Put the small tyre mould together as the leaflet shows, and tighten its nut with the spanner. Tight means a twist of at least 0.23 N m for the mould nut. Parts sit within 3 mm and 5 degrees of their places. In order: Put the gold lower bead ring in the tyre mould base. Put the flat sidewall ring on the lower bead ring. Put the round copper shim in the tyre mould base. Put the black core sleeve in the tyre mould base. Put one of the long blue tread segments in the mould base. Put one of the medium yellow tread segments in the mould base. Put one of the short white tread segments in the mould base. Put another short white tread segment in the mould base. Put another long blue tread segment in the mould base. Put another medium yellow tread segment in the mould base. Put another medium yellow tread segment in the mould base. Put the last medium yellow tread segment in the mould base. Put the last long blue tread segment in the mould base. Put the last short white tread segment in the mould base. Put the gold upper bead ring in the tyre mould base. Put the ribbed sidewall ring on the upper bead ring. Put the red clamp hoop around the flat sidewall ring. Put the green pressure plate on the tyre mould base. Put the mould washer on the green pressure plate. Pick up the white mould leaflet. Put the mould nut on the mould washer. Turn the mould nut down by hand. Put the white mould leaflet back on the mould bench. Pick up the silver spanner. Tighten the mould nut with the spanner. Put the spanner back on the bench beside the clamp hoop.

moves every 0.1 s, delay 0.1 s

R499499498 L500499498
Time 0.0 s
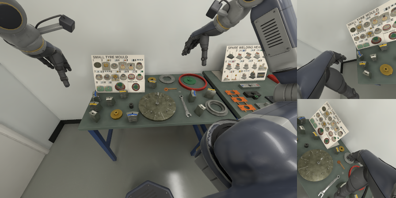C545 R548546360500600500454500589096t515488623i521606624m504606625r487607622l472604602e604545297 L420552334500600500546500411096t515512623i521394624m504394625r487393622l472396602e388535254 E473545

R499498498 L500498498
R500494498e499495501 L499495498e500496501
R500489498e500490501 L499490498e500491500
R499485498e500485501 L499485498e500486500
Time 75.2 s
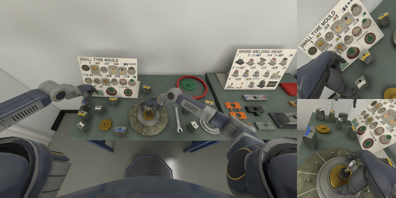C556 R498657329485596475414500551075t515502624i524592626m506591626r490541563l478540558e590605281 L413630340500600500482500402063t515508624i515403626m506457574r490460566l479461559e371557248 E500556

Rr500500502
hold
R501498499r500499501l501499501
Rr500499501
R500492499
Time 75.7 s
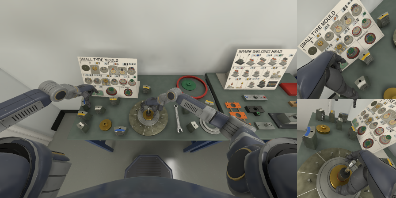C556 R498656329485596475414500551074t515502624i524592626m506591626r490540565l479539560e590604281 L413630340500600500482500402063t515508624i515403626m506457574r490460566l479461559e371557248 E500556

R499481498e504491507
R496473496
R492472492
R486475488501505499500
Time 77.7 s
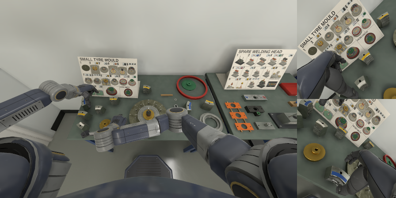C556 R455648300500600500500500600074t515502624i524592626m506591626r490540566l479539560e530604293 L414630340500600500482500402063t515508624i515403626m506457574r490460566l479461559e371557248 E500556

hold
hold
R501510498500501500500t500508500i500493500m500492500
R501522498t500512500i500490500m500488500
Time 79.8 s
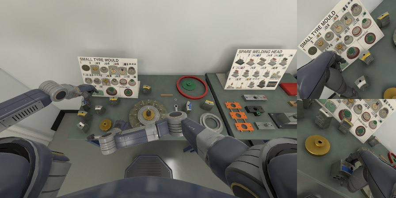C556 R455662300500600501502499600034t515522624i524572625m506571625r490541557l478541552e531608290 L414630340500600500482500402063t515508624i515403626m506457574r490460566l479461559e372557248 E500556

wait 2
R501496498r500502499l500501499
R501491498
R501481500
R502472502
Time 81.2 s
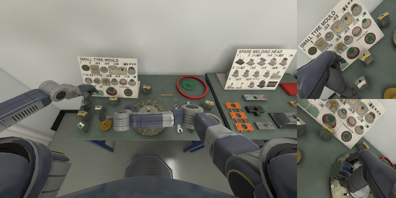C556 R472647321500600501500499600034t515522624i524572625m506571626r490543556l478542551e553604297 L414630340500600500482500402063t515508624i515403626m506457574r490460566l479461559e371557247 E500556

R536498542e534495501
R536498542501499500500e531493500
R535498542e528492500
R534500540501499500500e524493499
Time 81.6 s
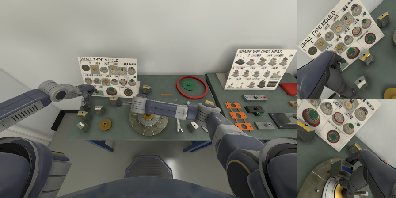C556 R488647341500600501498499600034t515522624i524572625m506571626r490543556l478542551e567601297 L413630340500600500482500402063t515508624i515403626m506457574r490460566l479461559e371558247 E500556

R527503532e517495499
R519505522
R510503510
hold
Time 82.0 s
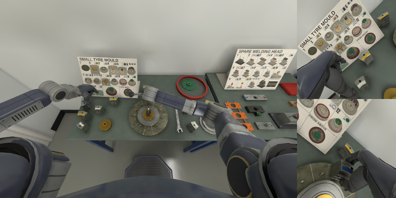C556 R498649353500600501497499600034t515523624i524572625m506571626r490543556l478542551e572600296 L413630339500600500482500402063t515508624i515403626m506457574r490460566l479461559e371557247 E500556

hold
hold
hold
R501500495504501499500
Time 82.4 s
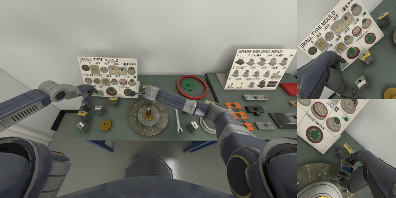C556 R499650354500600502498498600034t515523624i524572625m506571626r490543556l478542551e573600296 L413630339500600500482500402063t515508624i515403626m506457574r490460566l479461559e371557247 E500556

R500502491508501499500
R500501489
R500500491502501500500
R501502495
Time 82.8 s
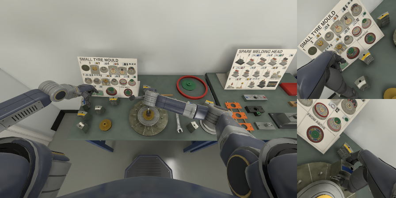C556 R498651351501600509499491600034t515522624i524572625m506571626r490543556l478542551e573603294 L413630339500600500482500402063t515508624i515403626m506457574r490460566l479461559e371557247 E500556

R501504498
R502507499
R501510499
R501510498m500475489
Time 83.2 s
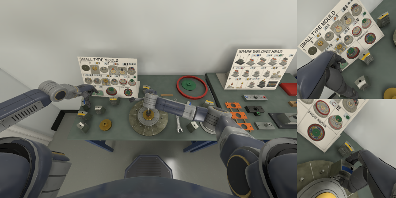C556 R498654351502600509499491600034t515522624i524571625m506571626r490543556l478542551e573604293 L413630340500600500482500402063t515508624i515403626m506457574r490460566l479461559e371557247 E500556

R501507498e499500501
R501503499
hold
hold
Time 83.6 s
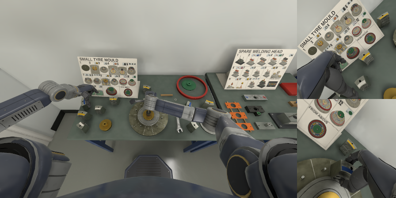C556 R498657351502600509500491600034t515522624i525571625m509571626r490543556l478542551e573604293 L413630340500600500482500402063t515508624i515403626m506457574r490460566l479461559e371557247 E500556

R500500498t503533489i497482495m497481493
R500501498t501512498i499494499m499493498
Rt500499500i500501500m501500500
Rt501498500i500502500m501502500
Rt501497500i500503500m501503500
Rt500496500i500503500m500503500
Rt500490500i500511500m499511499r500498505l501498502
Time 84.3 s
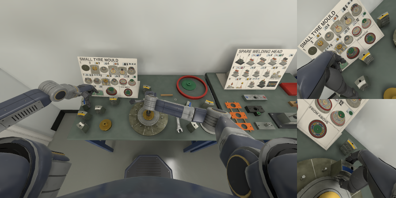C556 R498658351502600509499491600040t515520624i524574626m509575626r490543556l478542551e572605293 L413630340500600500482500402063t515508624i515403626m506457574r490460566l479461559e371557247 E500556

Rt500483500i500517499m499517499l500499503
Rt500486500i499513499m498513499r500498509l501498505
Rt500492500i499506500r500499508l500499503
Rt500498500m499501500r500500508
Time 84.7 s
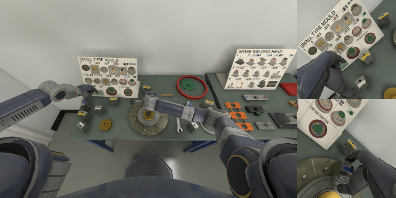C556 R498658351502600509499491600071t515504624i524590625m507590625r490541562l478540554e572605293 L413630340500600500482500402063t515508624i515403626m506457574r490460566l479461559e371557248 E500556

Rr500500506l500500502
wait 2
R502500500l500500502
Rr500500501
R501497500
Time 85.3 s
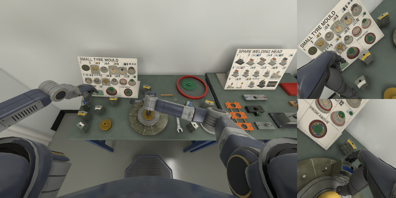C556 R498657351502600509499491600074t515502624i524591626m506591625r490540569l478539559e573605293 L413630340500600500482500402063t515508624i515403626m506457574r490460566l479461559e371557248 E500556

R501487500l501500501
R501476500r500501498
R501472500r500501497
R500473504r500500498e499487511
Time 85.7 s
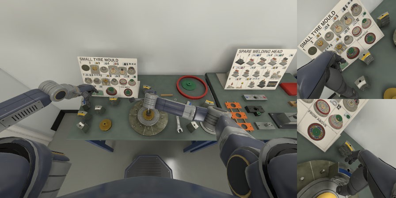C556 R498650351502600509499491600074t515502624i524591626m506591625r490540568l479539560e573603294 L413630340500600500482500402063t515508624i515403626m506457574r490460566l479461559e371557247 E500556

R499481516498504500500r500500498
R498491530497510500500
R496498542497514501500
R496499550497516502500e464481521
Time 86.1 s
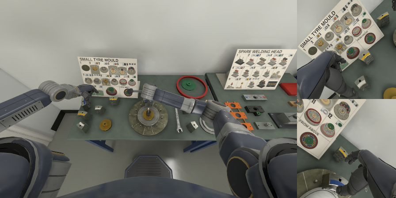C556 R497644359502600507507493600074t515502624i524591626m506591625r490540566l479539560e568598300 L413630340500600500482500402063t515508624i515403626m506457574r490460566l479461559e371557248 E500556

R496499550497516502500e460477520
R496500545497514502500e458479515
R498507530498509501500e467487508
R500512515500505501500
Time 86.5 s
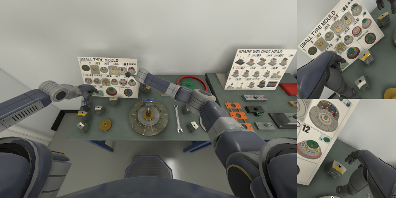C556 R495645380501600500530500595074t515502624i524591626m506591625r490540566l479539560e552590307 L413630339500600500482500402063t515508624i515403626m506457574r490460566l479461559e371557247 E500556

R502509506
hold
hold
hold
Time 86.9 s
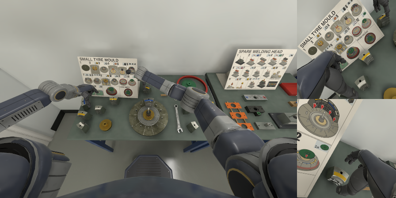C556 R495648384500600499534501594074t515502624i524591626m506591625r490540566l479539560e547588308 L414630339500600500482500402063t515508624i515403626m506457574r490460566l479461559e371557247 E500556

R500510498t500505500i500497500m500496500
R500521498501501500500t500513500i500489500m500488500
R501525498t500513500i500489500m500488500
R501523498t500512500i500489500m500488500
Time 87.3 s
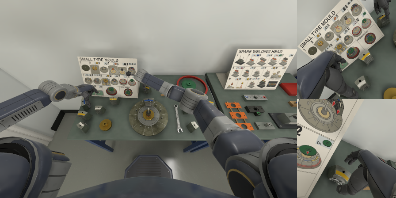C556 R495654384500600500535500594058t515510624i524584626m506583625r490540566l479539560e544591306 L413630339500600500482500402063t515508624i515403626m506457574r490460566l479461559e371557247 E500556

R501518499500500500500t500510500i500488500m500488500
R501512499t500509500i500488500m500488500
R501506498t500505500i500487499m500495500
Rt502515497i499493498m500493497r500500499l500500499
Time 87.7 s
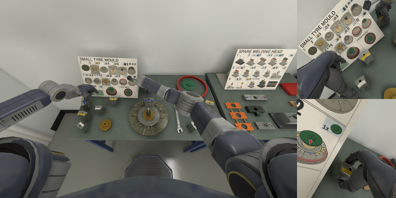C556 R495661384500600500535500594038t515519625i524572626m506572626r490540566l479539560e542592305 L413630339500600500482500402063t515508624i515403626m506457574r490460566l479461559e371557247 E500556

Rt503533490i498487496m499486494r500500497l500500497
R501501498t505545481i497480493m499480491
Rt505543482r500500497l501500497
Rt505543481i498476492m499477491r500500497
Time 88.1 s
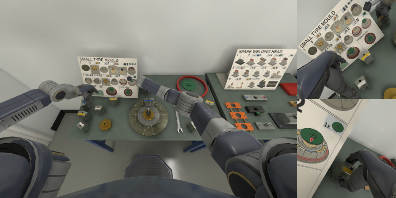C556 R495662384500600501535499594034t515522624i523571625m506571625r490540563l479540557e542592305 L414630340500600500482500402063t515508624i515403626m506457574r490460566l479461559e371557247 E500556

Rr500500497l501501498
Ri497475492r500500497l500500498
hold
Rr500501497l500500498
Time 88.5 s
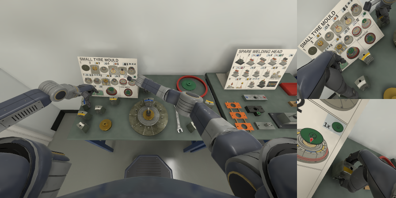C556 R495662384500600501535499594034t515523624i524571625m506571625r490540560l479540554e542592305 L413630340500600500482500402063t515508624i515403626m506457574r490460566l479461559e371557248 E500556

hold
hold
Rr499501498l500501499
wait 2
R501496498r500502499l500501499
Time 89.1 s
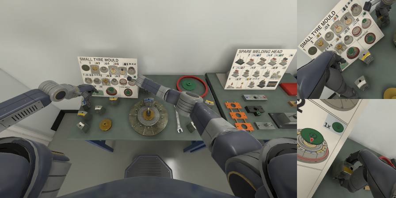C556 R495662384500600501535499594034t515523624i523571625m506571625r490542557l478541552e542592305 L413630340500600500482500402063t515508624i515403626m506457574r490460566l479461559e371557248 E500556

R501490498
R501479499
R501468499e508489507
R502463499
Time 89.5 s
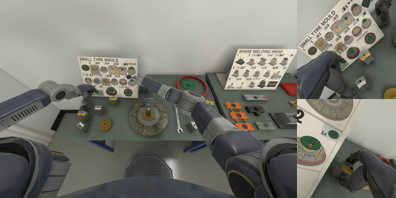C556 R495654384500600500535500594034t515523624i523572625m506572625r490543556l478542551e545590306 L414630339500600500482500402063t515508624i515403626m506457574r490460566l479461559e371557247 E500556

R501463498
R500465495500499500500
R500468492500496500500
R500476484500488500500
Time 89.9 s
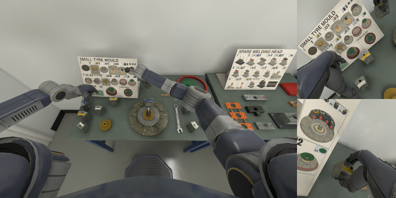C556 R495641383500600500533500594034t515523624i523572625m506572625r490543556l478542551e548588308 L413630339500600500482500402063t515508624i515403626m506457574r490460566l479461559e371557247 E500556

R498484474500479499500e530505497
R494492467500474499500e530507494
R489496465500473500500e525509492
R487499467500471500500e521508492
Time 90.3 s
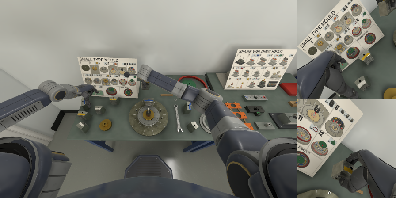C556 R491636370501600501496499600034t515523624i523572625m506572625r490543556l478542551e562591306 L413630339500600500482500402063t515508624i515403626m506457574r490460566l479461559e371557247 E500556

R487499471500470500500e520505493
R486499472500469500500e517502494
R485499471500468500500e514501495
R484498470500468501500e512499497
